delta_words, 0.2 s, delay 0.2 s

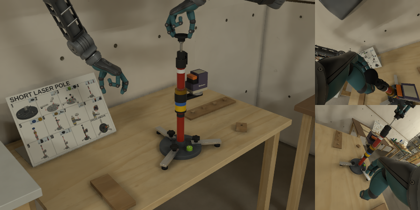R -187 511 1238, 0 100 0, 100 0 1, 57, tips 15 11 124, 24 82 125, 7 83 125, -10 40 66. L 81 301 1267, -3 100 0, 91 3 -42, 48, tips 15 -14 124, 23 -77 125, 6 -75 125, -10 -43 56. Base. Camera 805, -1 42 91, 100 2 0

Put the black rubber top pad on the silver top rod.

R right 0 open 1t500499500i500500500r500500500 L down 5 close 15t500485498i499508499m500507498r500500500 B500500500
